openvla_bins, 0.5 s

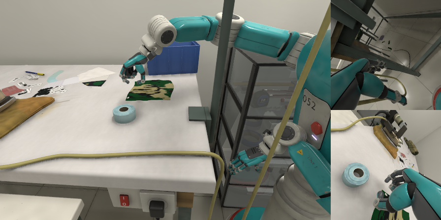R -93 -76 500, -3 90 43, -99 -8 10, 12, tips 11 15 72, 11 46 73, 4 29 49, -6 27 44, -14 26 39. L 234 176 515, 3 85 52, 100 1 -9, 63, tips 10 8 81, 14 -69 82, 3 -70 83, -8 -70 80, -19 -69 68. Camera 1058, -3 -85 -52

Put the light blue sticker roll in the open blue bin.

116 153 110 126 109 113 51 128 128 128 128 128 128 128 128 128 128 128 128 128 128 128 128 128 128 128 128 128 255 128 128 128 128 128 128 128 128 128 128 128 128 128 128 128
